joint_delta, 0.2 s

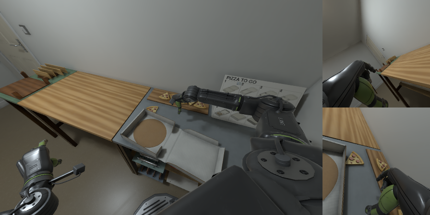R joints 56 66 -70 100 47 -51 46, 529 -353 915, 3 -2 -100, 100 -3 3, 50, tips 15 2 124, 15 91 126, 6 44 74, -10 40 66, -22 40 59. L joints 52 67 -90 136 -29 -86 103, 459 278 1002, 68 19 -71, -68 -18 -71, 57, tips 15 2 125, 15 -96 126, 6 -44 74, -10 -40 66, -21 -39 60. Torso joints 475. Base. Head -26 45. Camera 96 -36 1446, 64 -31 -71, -43 -90 0

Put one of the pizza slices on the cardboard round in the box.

R541415482426521502403500t500501500i500500500m500500500r500500499l500499501 L500501500500499500500499t500500500i500500500m500500500r500500499l500500500 B500500500 E500500
